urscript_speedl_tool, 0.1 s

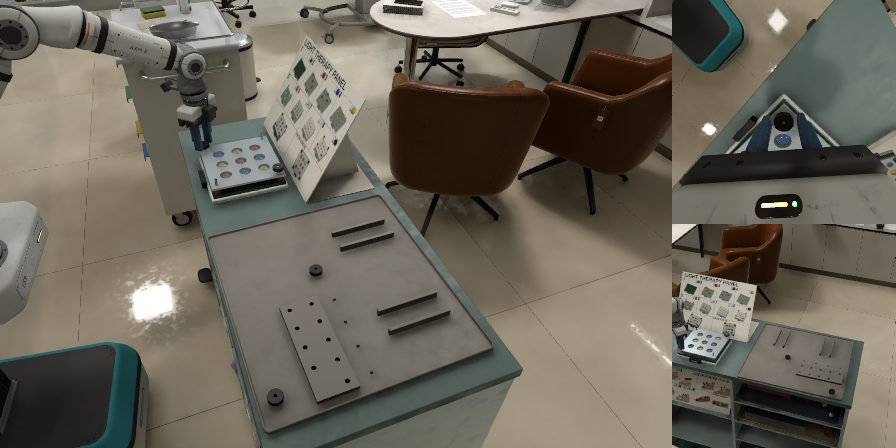R -351 710 1128, -1 100 -1, 35 1 94, 36. Base. Camera 781, 1 66 75, 100 -1 0

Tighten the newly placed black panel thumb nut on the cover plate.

speedl(in_tool([0.009, 0.000, -0.009, 0.01, -0.01, -1.01]), a=5)
rq_move(171)
set_base([0.000, 0.000, 0.00])
